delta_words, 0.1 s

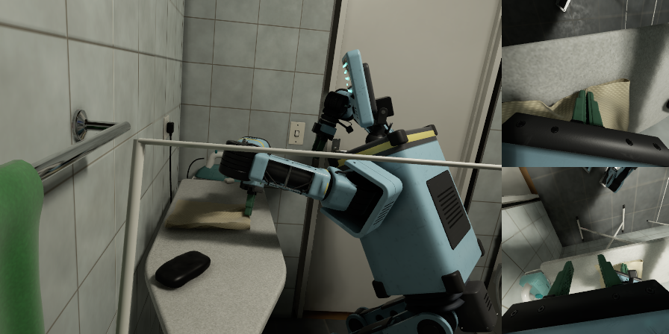R 273 278 1334, -25 97 -1, 6 0 -100, 46. L 32 469 1163, -11 94 -32, -30 -34 -89, 2. Camera 1374, 2 25 97, 100 -9 0

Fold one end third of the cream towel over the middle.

R right 0 L away 2 tipnear 1 open 1
